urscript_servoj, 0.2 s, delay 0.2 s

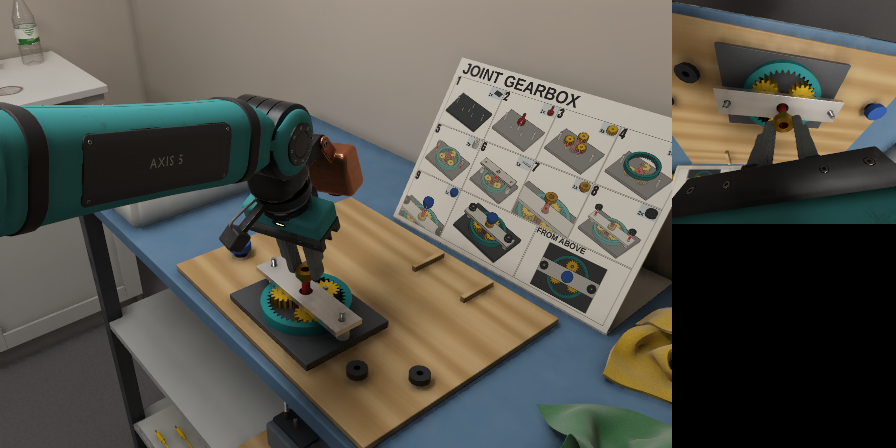R joints -6 -18 124 0 56 0, 526 47 94, 30 3 -96, -10 99 0, 25. Camera -35 -408 591, 70 50 -51, 58 -81 -1
servoj([-0.1025, -0.3109, 2.1677, -0.0036, 0.9822, 0.0021])
rq_move(197)

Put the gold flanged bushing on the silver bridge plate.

servoj([-0.1031, -0.3055, 2.1847, -0.0041, 0.9595, 0.0030])
rq_move(219)
